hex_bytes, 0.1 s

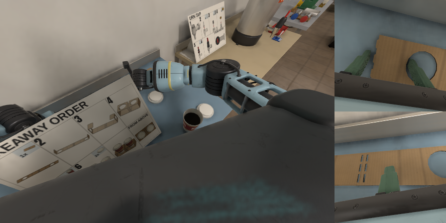R -235 473 458, -59 66 46, 61 0 79, 0. L -542 506 222, -28 92 29, 74 2 67, 84. Base. Head -19 59. Camera 522, 0 86 52, 100 0 0

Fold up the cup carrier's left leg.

800800800800800800FFF81B7EF7C77C27B07E53BE800800800800800
